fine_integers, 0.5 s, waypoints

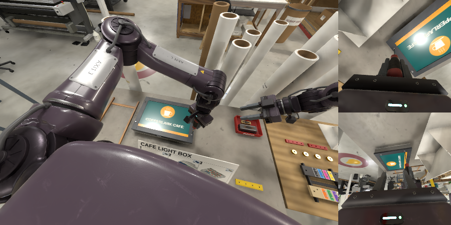R 517 -187 1175, -6 71 -71, -100 -8 1, 47. L 425 0 1089, 1 0 -100, 56 83 0, 29. Base. Head 23 57. Camera 122 25 1625, 49 21 -84, 39 -92 0
51741,-18659,117496,-18369,17016,7696,4661,42458,0,108917,9171,29997,22,2902,0,0,0,3990,9993

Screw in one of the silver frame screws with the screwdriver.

51717,-18638,117511,-18378,17027,7684,4661,42487,-48,108932,18065,25724,59,48,0,-1,-5,3992,9993
